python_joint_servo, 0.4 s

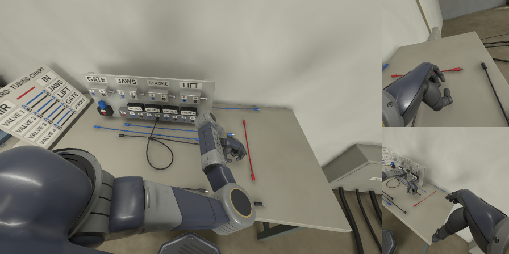R joints 84 85 -42 59 118 -111 -33, 377 -483 1270, 1 45 -90, 82 51 26, 96, tips 15 -12 123, 21 106 124, 4 106 125, -13 107 122, -28 104 102. L joints -52 60 89 79 -20 -97 -72, 480 1 921, -29 -23 -93, -61 79 0, 9, tips 18 -30 106, 18 -65 108, 6 -43 74, -10 -40 66, -21 -39 59. Torso joints 654. Base. Head 25 48. Camera 105 30 1514, 61 28 -74, 42 -91 0
right.servo_j([1.474, 1.488, -0.732, 1.036, 2.067, -1.930, -0.584])
right.gripper.move(0.096)
right.move_thumb(0.015, -0.012, 0.123)
right.move_index(0.021, 0.106, 0.124)
right.move_middle(0.004, 0.106, 0.125)
right.move_ring(-0.013, 0.107, 0.122)
right.move_little(-0.028, 0.104, 0.102)
left.servo_j([-0.910, 1.047, 1.558, 1.377, -0.344, -1.695, -1.255])
left.gripper.move(0.009)
left.move_thumb(0.018, -0.030, 0.106)
left.move_index(0.018, -0.065, 0.108)
left.move_middle(0.006, -0.043, 0.074)
left.move_ring(-0.010, -0.040, 0.066)
left.move_little(-0.021, -0.039, 0.059)
torso.move(0.654)
base.move(0.000, 0.000, 0.000)
head.move(0.437, 0.837)

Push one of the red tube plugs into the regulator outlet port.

right.servo_j([1.475, 1.489, -0.731, 1.037, 2.068, -1.931, -0.582])
left.servo_j([-0.830, 1.091, 1.450, 0.954, -0.388, -1.558, -1.262])
left.move_thumb(0.018, -0.029, 0.107)
left.move_index(0.017, -0.065, 0.108)
left.move_ring(-0.010, -0.040, 0.065)
